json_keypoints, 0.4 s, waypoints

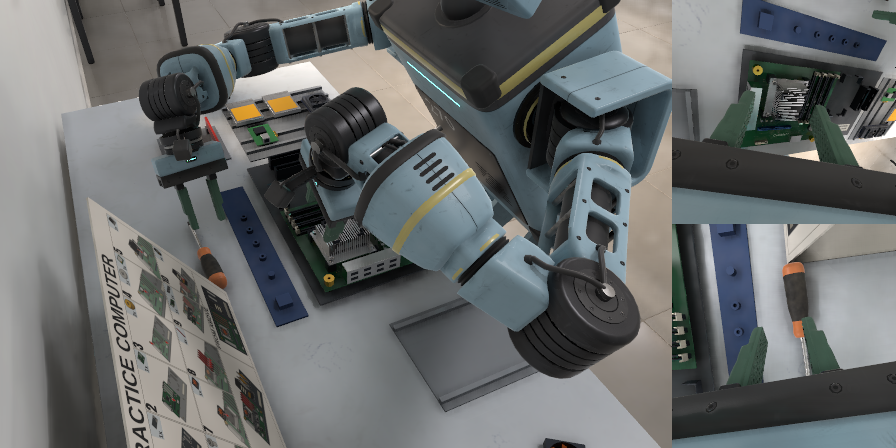R 581 -35 95, -4 44 -90, 99 11 1, 37. L 440 156 201, 1 -40 -92, 1 -92 40, 58. Base. Camera 659 735 732, -29 -69 -66, -92 40 -2
{"right": {"points": [585.4, -87.6, 203.2, 552.6, -38.2, 95.0, 609.1, -31.8, 95.8]}, "left": {"points": [439.0, 203.3, 311.3, 440.2, 120.1, 216.5, 439.7, 191.6, 185.7]}, "base": [0.0, 0.0, 0.000]}

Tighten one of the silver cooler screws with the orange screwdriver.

{"right": {"points": [601.4, -68.0, 157.9, 565.0, -13.6, 52.0, 630.6, -9.5, 52.0]}, "left": {"points": [439.0, 203.1, 311.2, 440.0, 120.0, 216.3, 439.6, 191.5, 185.6]}, "base": [-0.2, 0.0, 0.000]}
